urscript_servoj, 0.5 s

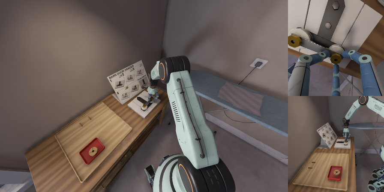R joints 13 49 82 3 42 54, 553 -139 83, 0 0 -100, 35 -94 0, 40, tips 0 -28 147, 24 14 146, -24 14 146. Torso joints 282. Base. Camera 43 177 790, 60 -27 -75, -42 -91 0
servoj([0.2355, 0.8551, 1.4228, 0.0448, 0.7380, 0.9439])
rq_move(184)
set_thumb([0.000, -0.028, 0.147])
set_index([0.024, 0.014, 0.146])
set_middle([-0.024, 0.014, 0.146])
set_torso([0.282])
set_base([0.000, 0.000, 0.0000])

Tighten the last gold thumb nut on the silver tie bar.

servoj([0.2357, 0.8557, 1.4212, 0.0451, 0.7376, -0.1727])
set_middle([-0.024, 0.015, 0.146])
